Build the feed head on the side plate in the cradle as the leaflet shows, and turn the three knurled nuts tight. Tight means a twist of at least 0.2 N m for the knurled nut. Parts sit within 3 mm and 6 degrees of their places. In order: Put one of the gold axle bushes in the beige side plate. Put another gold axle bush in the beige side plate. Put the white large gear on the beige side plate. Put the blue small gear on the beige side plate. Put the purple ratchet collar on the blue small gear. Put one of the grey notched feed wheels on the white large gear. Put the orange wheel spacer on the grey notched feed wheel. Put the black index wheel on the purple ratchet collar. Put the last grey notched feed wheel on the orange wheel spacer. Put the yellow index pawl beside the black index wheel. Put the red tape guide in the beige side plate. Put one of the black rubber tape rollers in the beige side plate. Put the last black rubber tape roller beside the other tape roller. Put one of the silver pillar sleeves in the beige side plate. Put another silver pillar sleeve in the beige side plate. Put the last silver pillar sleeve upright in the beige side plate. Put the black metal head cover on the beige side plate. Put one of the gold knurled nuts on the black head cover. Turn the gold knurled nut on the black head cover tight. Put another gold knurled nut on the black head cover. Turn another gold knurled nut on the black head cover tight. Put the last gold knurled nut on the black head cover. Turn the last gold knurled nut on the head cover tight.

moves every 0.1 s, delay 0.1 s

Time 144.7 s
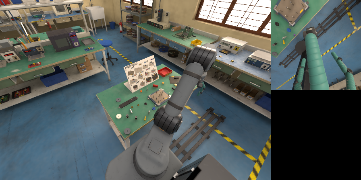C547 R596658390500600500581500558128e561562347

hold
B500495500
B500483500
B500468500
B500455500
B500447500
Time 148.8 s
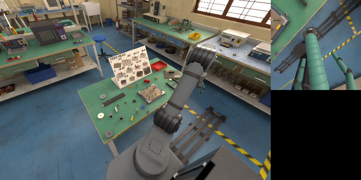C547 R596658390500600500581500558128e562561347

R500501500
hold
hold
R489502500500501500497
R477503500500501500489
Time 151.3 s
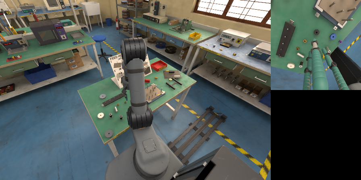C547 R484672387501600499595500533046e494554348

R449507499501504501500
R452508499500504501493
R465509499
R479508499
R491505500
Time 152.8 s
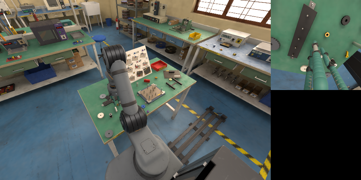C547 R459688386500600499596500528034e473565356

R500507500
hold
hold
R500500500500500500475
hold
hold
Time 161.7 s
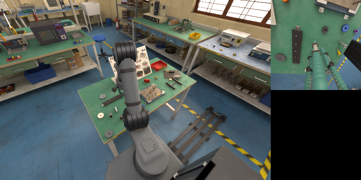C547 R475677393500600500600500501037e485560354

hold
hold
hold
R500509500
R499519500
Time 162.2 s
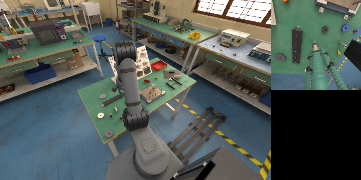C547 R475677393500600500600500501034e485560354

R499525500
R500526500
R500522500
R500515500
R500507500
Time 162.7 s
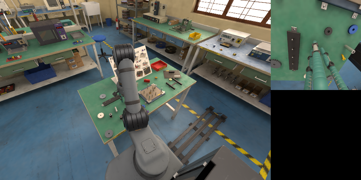C547 R475689393500600500600500501034e483566361

hold
hold
R500500500500500500475
hold
hold
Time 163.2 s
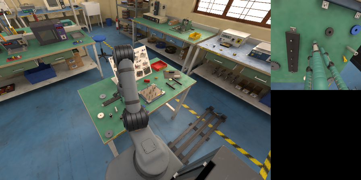C547 R475691393500600500600500501034e483567362

hold
hold
hold
hold
hold
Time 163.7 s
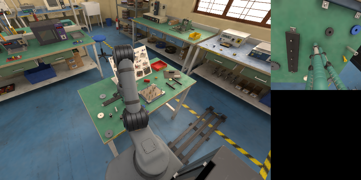C547 R475691393500600500600500501016e483567362

hold
hold
R503491502
R507482504
R519478510500502500500
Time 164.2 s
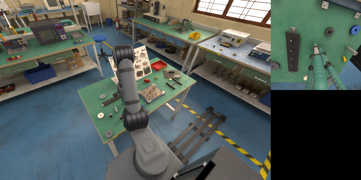C547 R475690393500600500600500502016e483566362

R532479516500504500500
R541482520499506500500
R545485522499506500500
R546488522500505500500
R547489522501506500500
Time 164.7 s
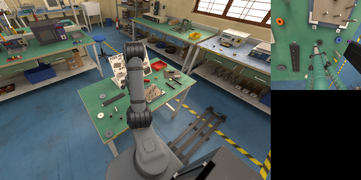C547 R492679401500600499600500494016e496563361

R547489521500506500500
R547490522500505499500
R547490523500505499500
R547491523501506500500
R546493523501506500500
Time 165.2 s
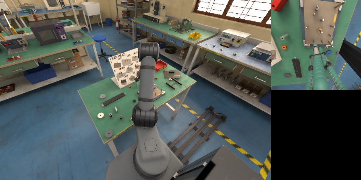C547 R517673413500600499599500484016e513565366

R542496521501505500500
R533500516500503499500
R522503511500502499500
R511505506
R503506502
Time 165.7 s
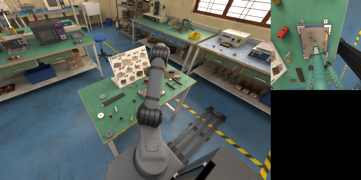C547 R537672423500600499597500476016e525572372

R500504500
hold
hold
R500500500
R500501500
R499503500
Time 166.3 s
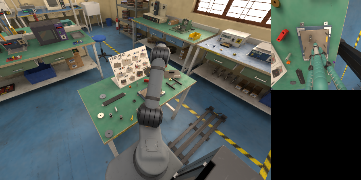C547 R538673423500600500597500476016e526573372

R499504500
R499505500
R500506500
R500506501
R500506500
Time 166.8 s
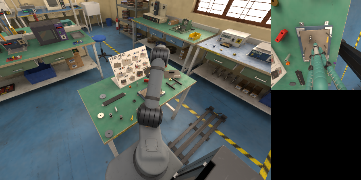C547 R538676423500600500597500476016e526574373

R500506500
R500506500
R501505500
R500505500
R500506500
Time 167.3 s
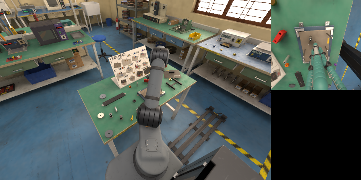C547 R538679423500600500597500476016e526575374

R500506500
R500506500
R500505500
R500505500
R500505500
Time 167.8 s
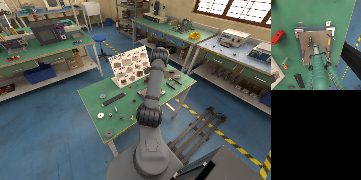C547 R538682423500600500597500476016e526577375

R500506500
R500506500
R500506500
R500506500
R500505500
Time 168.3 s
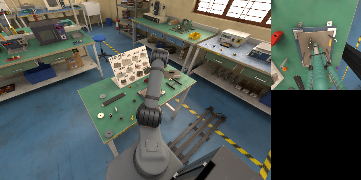C547 R538685423500600499597500476016e526578376

R500505500
R500505500
hold
R500502500
hold
hold
R500500500
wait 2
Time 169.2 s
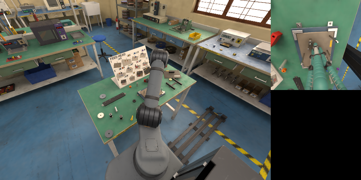C547 R538687423500600500597500476016e526579376

hold
R500500500500500500515
R500500500500500500507
hold
hold
R500497500
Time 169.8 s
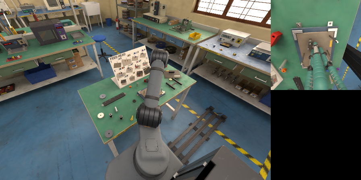C547 R538687423500600500597500476023e526579376

R500489500
R500477500
R500464500
R493461495500500500503
R478472486500499500500
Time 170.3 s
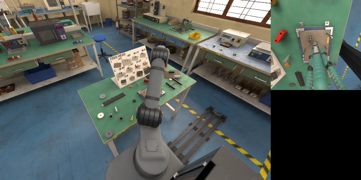C547 R538675423500600500597500476023e526575373

R463486479499498500506
R455496476499497500500
R453501474499497500504
R454503473499497500500
R455502474500496500504
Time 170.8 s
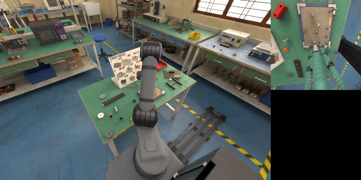C547 R517670411500600500598500480033e513563364

R454501474500497500500
R454501474499497501503
R454502474499497501500
R455503474499497500504
R455502474499497500500
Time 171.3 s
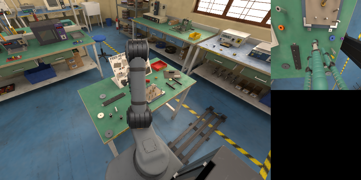C547 R492671397500600501599500486041e498558354

R455502474499496500504
R455502473500496500500
R455503473500497501504
R455503473499497501500
R456503474499497500504
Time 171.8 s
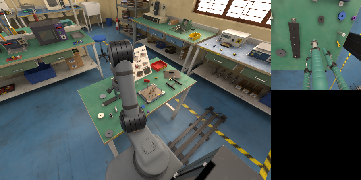C547 R468672383500600501600500492051e482555345

R455502475500497500500
R454502475500497500503
R454503474500497501500
R455503475500497501503
R457504476500497501500
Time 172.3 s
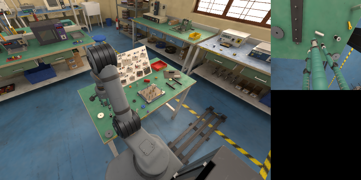C547 R443674369500600500600500498059e467556337

R463506479500497500500
R475507485499498500500
R486506492
R495504497
R499501500500500501504
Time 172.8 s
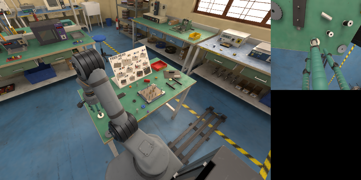C547 R429677360501600500600499501061e455558333

hold
hold
R500500500500500500497
hold
hold
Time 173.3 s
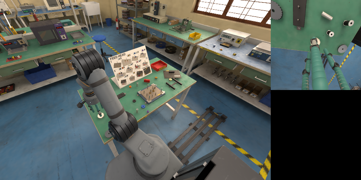C547 R429677361500600500600500501063e455558333

hold
R501509500
R501519499
R500525499
R500526499
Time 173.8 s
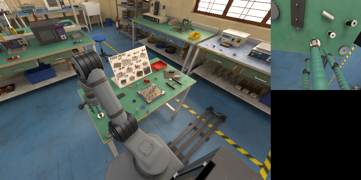C547 R429681360500600500600500501062e453560335

R500521500
R500514500
R500507500
hold
hold
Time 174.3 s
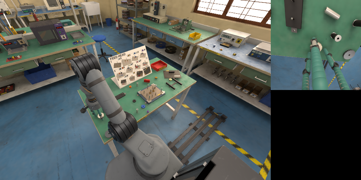C547 R429691360500600500600500501062e449566339

R500500500500500500473
hold
hold
hold
hold
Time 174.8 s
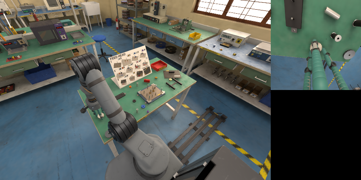C547 R429691360500600500600500501046e449566339

hold
hold
hold
hold
hold
R502490501
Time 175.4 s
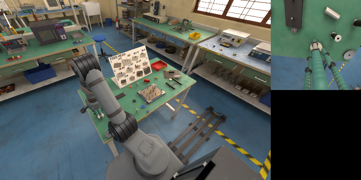C547 R429691360500600500600500501043e449566339

R505480503
R515473509500499500500
R526472515500498500500
R536476521500498500500
R542483524500498500500
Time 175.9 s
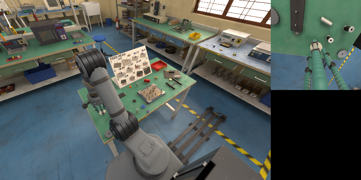C547 R435680364500600500600500503043e458559337

R546489526499498500500
R546493526499498499500
R545496526500498499500
R545497527501498499500
R546497526500498500500
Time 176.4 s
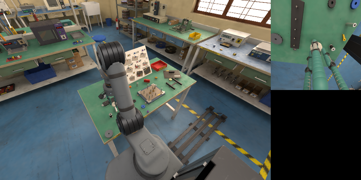C547 R459674377500600500600500507043e475556343

R547497526500498500500
R548497527501497499500
R547497526
R546497526500498500500
R547498526500498500500
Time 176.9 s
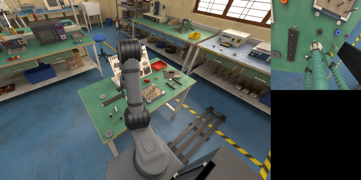C547 R484673392500600500599500511043e492556351

R546498526500498500500
R546498526500498499500
R546497526501498499500
R546498526501498500500
R545499525501498500500
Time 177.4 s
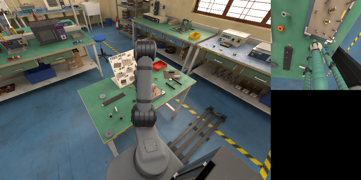C547 R509671406500600499599500515043e508561360

R541500523501498500500
R531502518501498499500
R521503512
R512504507
R505505504
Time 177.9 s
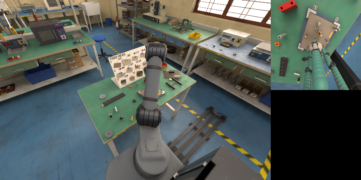C547 R528672416500600500598500519043e520567367

R502504502500500500500
R500501500
hold
hold
hold
